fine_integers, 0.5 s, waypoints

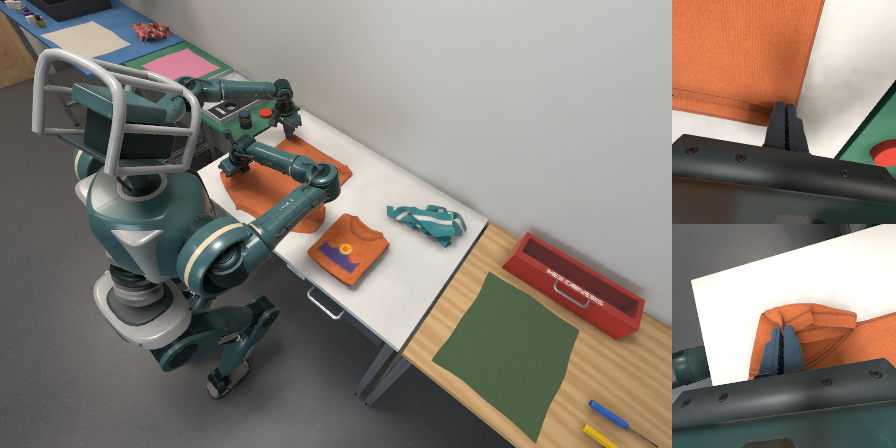R 349 159 822, 1 50 -86, 100 -1 0, 3. L 636 158 822, 12 0 -99, 1 100 0, 2. Base. Camera -128 -610 1690, 51 33 -80, 63 -77 9
34945,15944,82203,-19338,-19190,-5246,316,63603,15813,82243,120,30180,56,187,0,0,0

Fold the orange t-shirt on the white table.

34953,15759,82508,-19282,-19233,-5296,0,63689,15762,82544,-680,30064,-22,55,0,-1,0
